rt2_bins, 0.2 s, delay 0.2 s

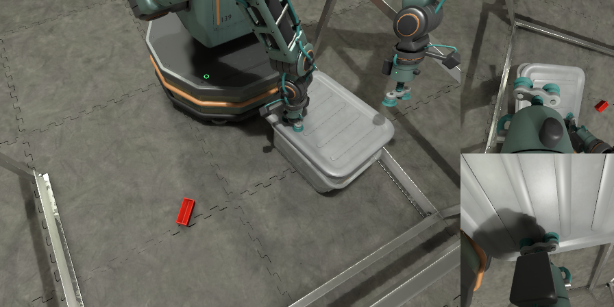R 441 9 238, 11 15 -98, 98 15 13, 0. L 570 197 395, 45 -5 -89, -2 -100 5, 40. Camera 734 -373 965, -36 20 -91, 47 88 1

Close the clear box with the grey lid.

0 128 129 124 127 129 128 255 128 128 128 128 128 128 0
